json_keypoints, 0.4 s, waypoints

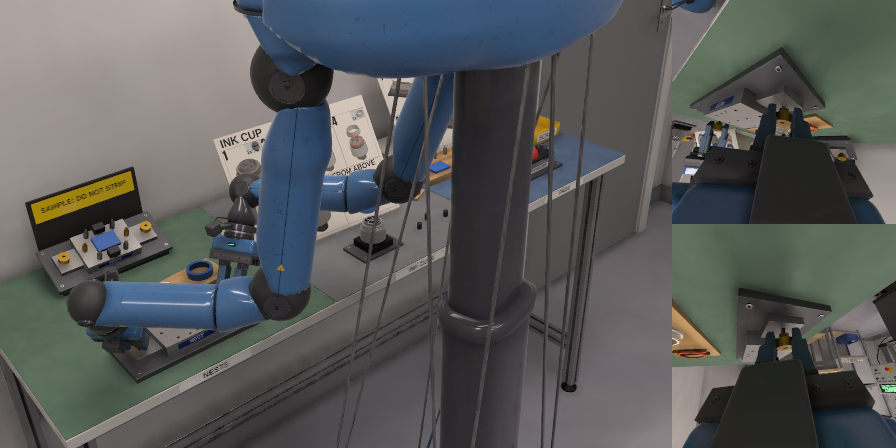R 414 121 47, -19 55 -81, -94 -34 0, 23. L 445 330 50, 33 -48 -82, 83 56 0, 23. Base. Camera -652 948 968, 58 -64 -50, -76 -65 -5
{"right": {"points": [437.1, 55.1, 144.9, 434.3, 128.2, 47.3, 393.7, 113.7, 47.1]}, "left": {"points": [406.0, 387.3, 147.4, 463.2, 342.3, 49.6, 427.6, 317.9, 49.5]}, "base": [0.0, 0.0, 0.000]}

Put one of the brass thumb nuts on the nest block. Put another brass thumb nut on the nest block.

{"right": {"points": [437.3, 55.4, 140.7, 439.6, 130.1, 43.0, 388.7, 111.9, 42.9]}, "left": {"points": [406.0, 387.2, 142.4, 467.8, 345.5, 44.6, 423.2, 314.9, 44.4]}, "base": [0.0, -0.1, 0.000]}
